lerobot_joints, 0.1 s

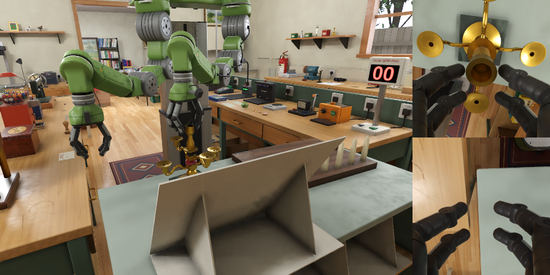R joints 47 -12 73 52 120 148 -17, 372 -508 1030, 0 0 -100, 0 100 0, 29, tips 18 -23 147, 18 22 147, -18 22 147, -18 -22 147. L joints -51 28 34 55 72 -162 -135, 420 -217 1075, 0 1 -100, 21 -98 0, 38, tips 19 27 147, 18 -27 146, -18 -25 146, -18 25 146. Torso joints 821. Base. Camera 1176 -513 1321, -85 42 -33, 45 89 -2
{"right_j1.pos": 46.8, "right_j2.pos": -12.4, "right_j3.pos": 73.4, "right_j4.pos": 51.9, "right_j5.pos": 119.5, "right_j6.pos": 148.3, "right_j7.pos": -17.2, "right_grip.pos": 23, "right_thumb_x.pos": 18.4, "right_thumb_y.pos": -22.8, "right_thumb_z.pos": 146.7, "right_index_x.pos": 18.4, "right_index_y.pos": 22.5, "right_index_z.pos": 146.6, "right_middle_x.pos": -18.4, "right_middle_y.pos": 22.5, "right_middle_z.pos": 146.6, "right_ring_x.pos": -18.4, "right_ring_y.pos": -22.4, "right_ring_z.pos": 146.6, "left_j1.pos": -50.8, "left_j2.pos": 28.4, "left_j3.pos": 34.3, "left_j4.pos": 54.8, "left_j5.pos": 71.8, "left_j6.pos": -161.7, "left_j7.pos": -134.9, "left_grip.pos": 30, "left_thumb_x.pos": 18.8, "left_thumb_y.pos": 26.8, "left_thumb_z.pos": 146.6, "left_index_x.pos": 18.4, "left_index_y.pos": -26.7, "left_index_z.pos": 146.2, "left_middle_x.pos": -18.4, "left_middle_y.pos": -25.4, "left_middle_z.pos": 146.2, "left_ring_x.pos": -18.4, "left_ring_y.pos": 25.3, "left_ring_z.pos": 146.3, "t1.pos": 820.7, "forward.pos": 0.0, "left.pos": 0.0, "turn_left.pos": 0.0}

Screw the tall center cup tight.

{"right_j1.pos": 46.8, "right_j2.pos": -12.4, "right_j3.pos": 73.4, "right_j4.pos": 51.9, "right_j5.pos": 119.5, "right_j6.pos": 148.3, "right_j7.pos": -17.2, "right_grip.pos": 23, "right_thumb_x.pos": 18.4, "right_thumb_y.pos": -23.2, "right_thumb_z.pos": 146.1, "right_index_x.pos": 18.4, "right_index_y.pos": 22.6, "right_index_z.pos": 146.6, "right_middle_x.pos": -18.4, "right_middle_y.pos": 22.6, "right_middle_z.pos": 146.6, "right_ring_x.pos": -18.4, "right_ring_y.pos": -22.6, "right_ring_z.pos": 146.6, "left_j1.pos": -51.0, "left_j2.pos": 29.6, "left_j3.pos": 36.8, "left_j4.pos": 48.8, "left_j5.pos": 65.6, "left_j6.pos": -154.7, "left_j7.pos": -116.0, "left_grip.pos": 30, "left_thumb_x.pos": 18.8, "left_thumb_y.pos": 27.5, "left_thumb_z.pos": 146.6, "left_index_x.pos": 18.4, "left_index_y.pos": -27.1, "left_index_z.pos": 146.3, "left_middle_x.pos": -18.4, "left_middle_y.pos": -25.7, "left_middle_z.pos": 146.1, "left_ring_x.pos": -18.4, "left_ring_y.pos": 25.9, "left_ring_z.pos": 146.4, "t1.pos": 820.7, "forward.pos": -0.1, "left.pos": -0.1, "turn_left.pos": 0.0}
